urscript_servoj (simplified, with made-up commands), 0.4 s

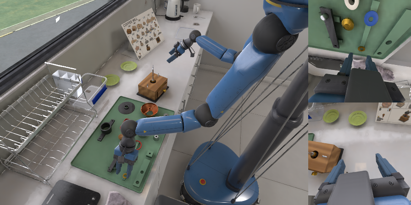R joints 6 8 95 19 -67 -29, 621 -206 1002, 61 24 -75, 36 -93 0, 94. L joints 40 15 74 -24 -77 -114, 402 599 903, -10 44 -89, -98 -21 0, 40. Torso joints 822. Base. Camera 91 845 1737, 37 -59 -71, -84 -54 1
right: servoj([0.1056, 0.1438, 1.6632, 0.3309, -1.1656, -0.4999])
right: rq_move(0)
left: servoj([0.6915, 0.2611, 1.2902, -0.4271, -1.3424, -1.9937])
left: rq_move(146)
set_torso([0.822])
set_base([0.000, 0.000, 0.0000])

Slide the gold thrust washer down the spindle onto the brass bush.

left: servoj([0.6931, 0.2616, 1.2646, -0.4294, -1.3191, -1.9846])
left: rq_move(154)
set_base([0.000, 0.000, 0.0001])
